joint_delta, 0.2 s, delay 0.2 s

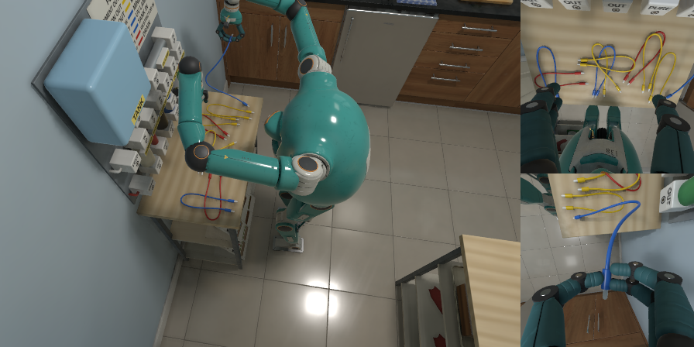R joints 56 91 -15 99 103 -109 31, 407 -425 1127, 10 10 -99, 99 -4 9, 6, tips 0 -13 130, 12 12 131, -12 9 131. L joints 109 33 -62 85 -78 104 -12, 439 -13 1117, 0 0 -100, 0 -100 0, 126, tips 0 75 145, 12 -74 147, -12 -74 147. Torso joints 475. Base. Camera 94 749 2109, 7 -48 -88, -99 -15 0

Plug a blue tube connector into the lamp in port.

R673463370454500443398494t500512491i500492496m500490495 L499500500499500500499500 B500500500
